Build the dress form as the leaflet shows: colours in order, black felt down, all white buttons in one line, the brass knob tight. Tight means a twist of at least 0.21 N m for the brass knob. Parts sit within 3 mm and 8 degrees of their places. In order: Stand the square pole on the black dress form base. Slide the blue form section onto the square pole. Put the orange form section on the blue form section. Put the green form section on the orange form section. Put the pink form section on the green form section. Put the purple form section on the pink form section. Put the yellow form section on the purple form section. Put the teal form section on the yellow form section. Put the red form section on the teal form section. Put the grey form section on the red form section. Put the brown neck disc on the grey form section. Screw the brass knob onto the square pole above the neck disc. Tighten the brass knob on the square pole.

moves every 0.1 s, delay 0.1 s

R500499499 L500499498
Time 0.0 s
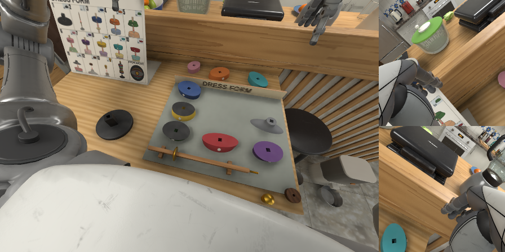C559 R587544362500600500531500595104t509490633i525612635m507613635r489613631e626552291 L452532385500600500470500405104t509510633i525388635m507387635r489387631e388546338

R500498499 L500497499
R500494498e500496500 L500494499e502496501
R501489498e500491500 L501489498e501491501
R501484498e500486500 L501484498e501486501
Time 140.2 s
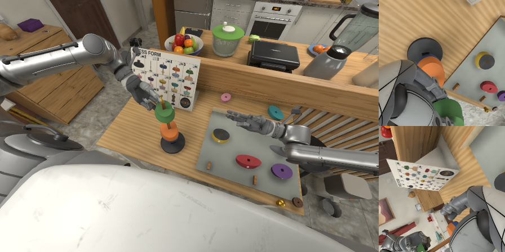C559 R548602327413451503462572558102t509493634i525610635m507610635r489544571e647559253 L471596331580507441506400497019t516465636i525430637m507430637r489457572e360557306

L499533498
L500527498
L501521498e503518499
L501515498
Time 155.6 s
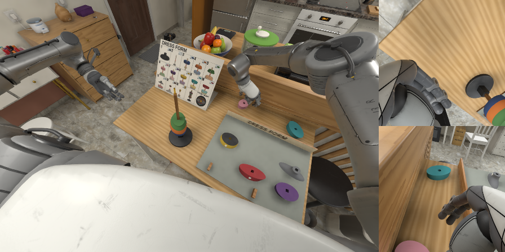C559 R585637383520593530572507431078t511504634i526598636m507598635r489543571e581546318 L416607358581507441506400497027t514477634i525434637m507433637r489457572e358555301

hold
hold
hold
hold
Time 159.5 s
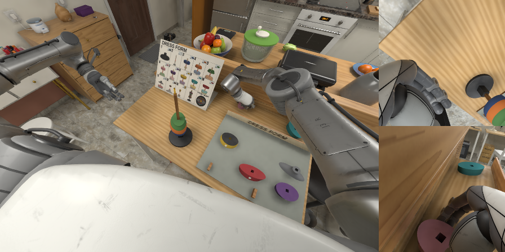C559 R587658390523591535584499446056t513514634i526586636m507585636r489543571e571565317 L416607358581507441506400497027t514477634i525434637m507433637r489457572e358555301

Rm500489499
Rt503515499i499491499m499488498
Rm499488497
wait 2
R501488493
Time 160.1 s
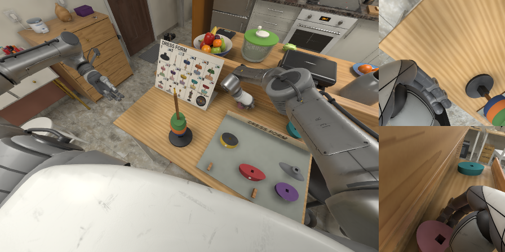C559 R587658390523591535584500446055t512513635i526584636m506582636r489543571e571565317 L416607358581507441506400497027t514477634i525434637m507433637r489457572e358555301

R501476486
R502463481
R503455476500501500500
R505453471499505500500e527458495
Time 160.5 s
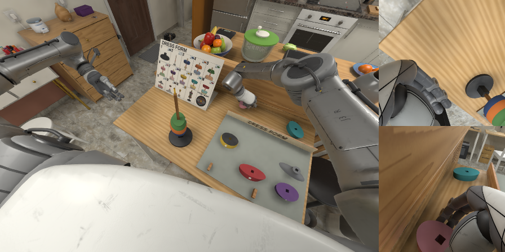C559 R587646384523591535584500446055t512512635i526584636m506582636r489543571e582546317 L416607358581507441506400497027t514477634i525434637m507433637r489457572e358555301

R507457467499509500500e526464491
R509462463499512500500e522468491
R510466459499514500500
R510465459499516500500
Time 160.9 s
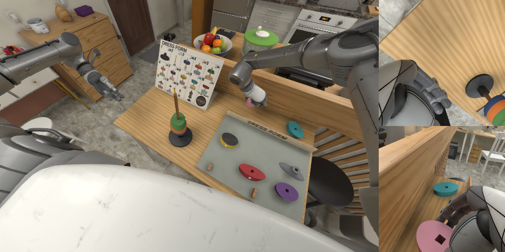C559 R590630369527591532576500435055t512512635i526584636m506582636r489543571e593531313 L416607358581507441506400497027t514477634i525434637m507433637r489457572e358555301

R508466461499517500500
R498469470499518500500e506482494
R486473480498519500500e493489501
R475476490499519500500e485496506
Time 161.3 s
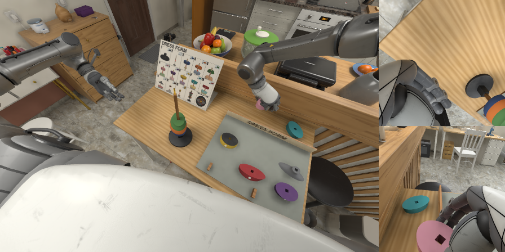C559 R591616355534591525558500419055t512512635i526584636m506582636r489543571e597522310 L416607359581507441506400497027t514477634i525434637m507433637r489457572e358555302

R470480496499519500500e482502508
R469480497500519500500e481503509
R469480497500519500500
R470481496500519500500
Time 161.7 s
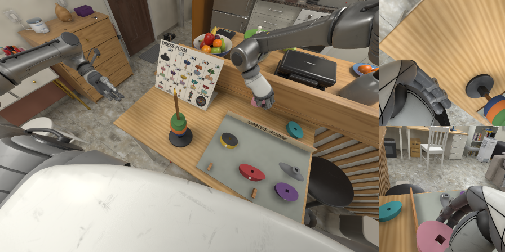C559 R579607352540591514533500406055t512512635i526584636m506582636r489543571e591522312 L416608359581507441506400497027t514477634i525434637m507433637r489457572e359555301

R470481495500519500500
R470480496500518500500e481499506
R469480496500518500500e481498505
R469480496501519500500e483499505
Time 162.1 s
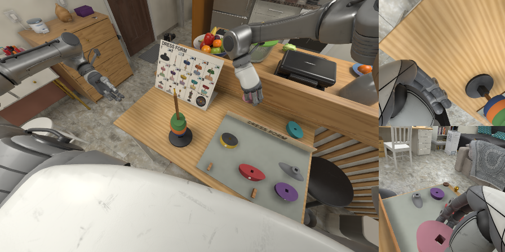C559 R565599351542591502506499400055t512512635i526584636m506582636r489543571e583521314 L416608358581507441506400497027t514477634i525434637m507433637r489457572e358555301

R470479496501519500500e483498505
R471479496500518500500e482494503
R471480496500518500500e484495502
R470480496501519501500
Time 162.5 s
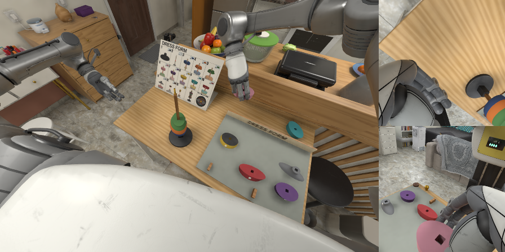C559 R552591349542590491478500402055t512512635i526584636m506582636r489543571e578518315 L416607358581507441506400497027t514477634i525434637m507433637r489457572e358555301

R470480496501519501500
R471480496500519500500
R471480495500519500500
R471480495501519500500
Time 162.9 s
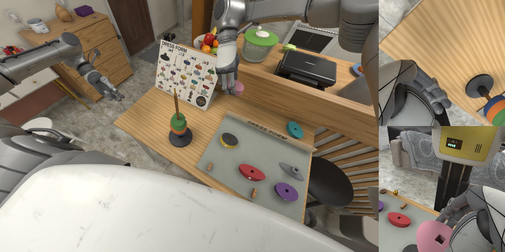C559 R538582348538590480452501412055t512512635i526584636m506582636r489543571e575516315 L416608358581507441506400497027t514477634i525434637m507433637r489457572e358555301

R470480496501518501500
R470480497501518501500
R471480497500519500500
R471480497500519500500
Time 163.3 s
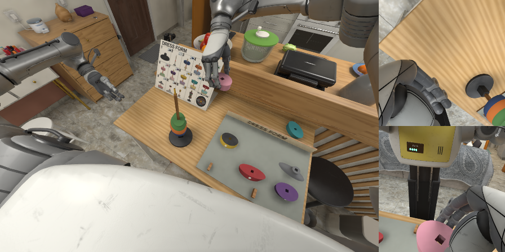C559 R525574346532590471430502428055t512512635i526584636m506582636r489543571e574513315 L416608358581507441506400497027t514477634i525434637m507433637r489457572e358555301

R471481496501519501500
R469482492501518501500
R465483488501517501500
R459490483501512501500
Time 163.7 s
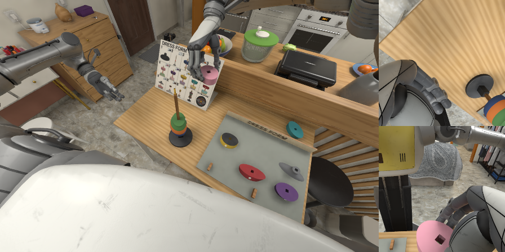C559 R510566344523590464414502450055t512512635i526584636m506582636r489543571e573508313 L416608358581507441506400497027t514477634i525434637m507433637r489457572e358555301

R456498479
R461502479500502501500
R470502482
R479501486
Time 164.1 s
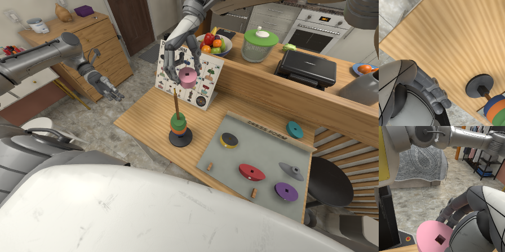C559 R493566336520590462410502457055t512512635i526584636m506582636r489543571e567507313 L416608359581507441506400497027t514477634i525434637m507433637r489457572e359555302

R486500489
R492500493
R496500495
R498500497
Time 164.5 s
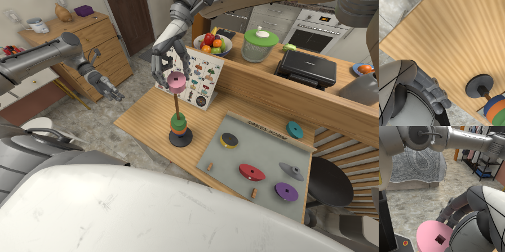C559 R487566333519591462410502457055t512512635i526584636m506582636r489543571e565506314 L416607359581507441506400497027t514477634i525434637m507433637r489457572e359555302

hold
hold
hold
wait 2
R499497496502499499500
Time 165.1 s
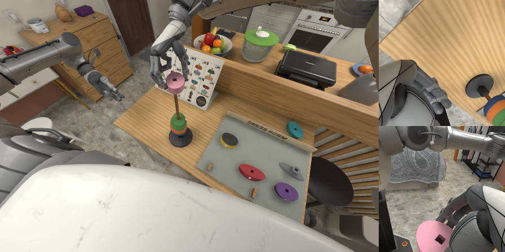C559 R487566333519591462410501457055t512512635i526584636m506582636r489543571e565507314 L416608359581507441506400497027t514477634i525434637m507433637r489457572e359555301

R497496494
R498498494502499499500
hold
R501502498
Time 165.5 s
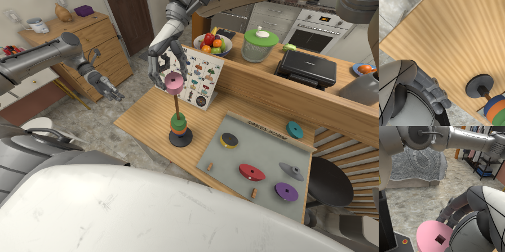C559 R486566332521591465410504456055t512512635i526584636m506582636r489543571e564505313 L416608359581507441506400497027t514477634i525434637m507433637r489457572e359555302

R501505498
R501507498
R501508498
R501509498
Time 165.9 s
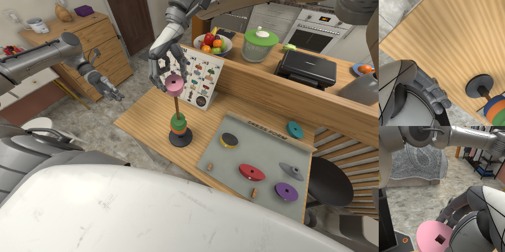C559 R486568332521591465410504456055t512512635i526584636m506582636r489543571e564506314 L416608359581507441506400497027t514477634i525434637m507433637r489457572e359555301

R501509498
R501508498
R501506499
R501504499
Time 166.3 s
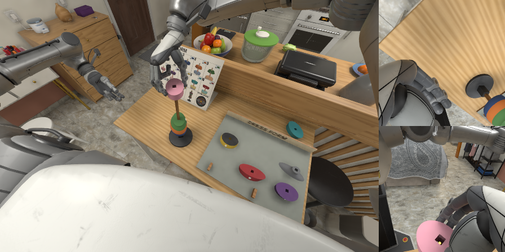C559 R486572331521591465410504456055t512512635i526584636m506582636r489543571e564508314 L416608359581507441506400497027t514477634i525434637m507433637r489457572e359555301

hold
R501500498
hold
hold
hold
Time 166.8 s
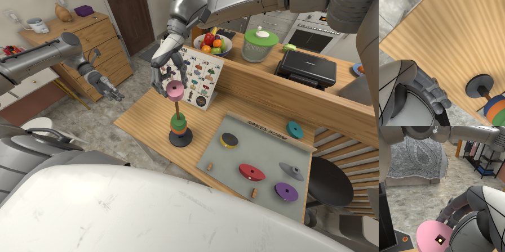C559 R486574332521591465410504456055t512512635i526584636m506582636r489543571e564509315 L416608359581507441506400497027t514477634i525434637m507433637r489457572e359555301

hold
R502499499500501500500
R502500499
R502501498
R501501498500499500500
R501501498
